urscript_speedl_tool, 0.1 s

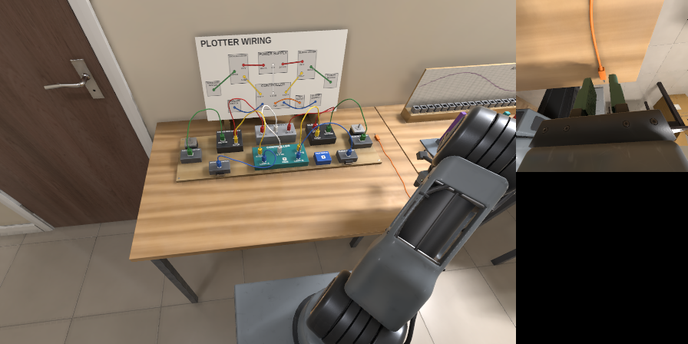R 505 638 398, 3 98 -20, 98 1 20, 24. Base. Head -7 52. Camera 693, 0 78 62, 100 0 0

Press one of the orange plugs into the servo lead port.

speedl(in_tool([0.000, 0.000, 0.000, 0.00, 0.00, 0.00]), a=5)
rq_move(191)
set_base([0.000, 0.000, 0.00])
set_head([0.00, 0.00])
